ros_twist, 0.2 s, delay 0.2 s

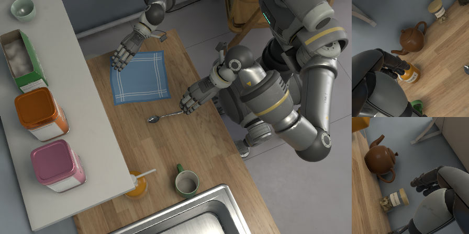R 694 -104 134, 69 8 -72, 48 69 54, 81, tips 13 -10 103, 18 89 104, 3 90 105, -11 90 102, -24 88 86. L 548 196 299, 0 0 -100, -100 0 0, 81, tips 13 10 103, 18 -89 104, 3 -89 105, -11 -90 102, -24 -88 86. Camera 787 578 1275, -15 -34 -93, -92 40 0

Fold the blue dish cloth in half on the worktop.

right_twist: {linear: {x: -0.058, y: -0.075, z: -0.027}, angular: {x: 0.25, y: 0.80, z: -0.83}}
right_gripper: {position: 0.081}
right_thumb: {thumb_x: 0.000, thumb_y: 0.000, thumb_z: 0.000}
right_index: {index_x: 0.000, index_y: 0.000, index_z: 0.000}
right_middle: {middle_x: 0.000, middle_y: 0.000, middle_z: 0.000}
right_ring: {ring_x: 0.000, ring_y: 0.000, ring_z: 0.000}
right_little: {little_x: 0.000, little_y: 0.000, little_z: 0.000}
left_twist: {linear: {x: 0.000, y: 0.000, z: 0.000}, angular: {x: 0.00, y: 0.00, z: 0.00}}
left_gripper: {position: 0.081}
left_thumb: {thumb_x: 0.000, thumb_y: 0.000, thumb_z: 0.000}
left_index: {index_x: 0.000, index_y: 0.000, index_z: 0.000}
left_middle: {middle_x: 0.000, middle_y: 0.000, middle_z: 0.000}
left_ring: {ring_x: 0.000, ring_y: 0.000, ring_z: 0.000}
left_little: {little_x: 0.000, little_y: 0.000, little_z: 0.000}
